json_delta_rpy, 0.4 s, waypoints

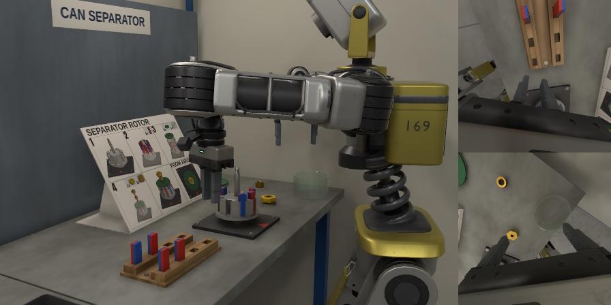R 203 -442 1001, 0 0 -100, -90 -44 0, 110. L 363 59 950, 0 0 -100, 77 -64 0, 24. Base. Camera 114 1056 1248, 20 -96 -19, -98 -20 0

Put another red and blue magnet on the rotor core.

{"right": {"position": {"x": 0.0, "y": -0.1, "z": 0.2}, "rotation": {"roll": -0.1, "pitch": 0.0, "yaw": 0.0}}, "left": {"position": {"x": 35.9, "y": 107.7, "z": -8.1}, "rotation": {"roll": -0.1, "pitch": 0.2, "yaw": 17.5}}, "base": {"forward": -0.2, "left": 0.0, "turn_left": 0.0}}
